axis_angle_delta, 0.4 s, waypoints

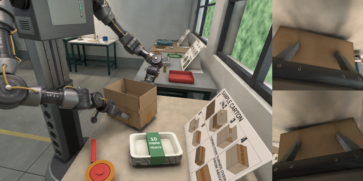R 409 -7 75, 19 68 -71, -98 18 -10, 110. L 448 207 78, -5 -70 -71, 98 -18 10, 109. Base. Camera 826 -606 589, -41 79 -45, 88 47 2

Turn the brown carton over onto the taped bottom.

right position: 0.3 -0.3 -1.4; rotation: 0.29 0.95 0.10 5.8
left position: 0.0 0.1 -1.7; rotation: 0.05 0.99 0.09 5.7
